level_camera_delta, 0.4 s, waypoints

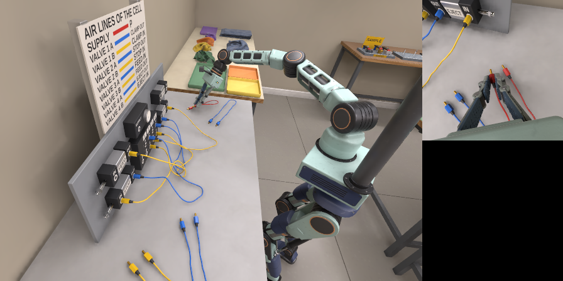R -17 633 1120, -45 85 -26, -50 0 87, 14. Base. Camera 692, 5 62 78, 100 -8 0

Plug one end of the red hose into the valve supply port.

R514399484505511487486
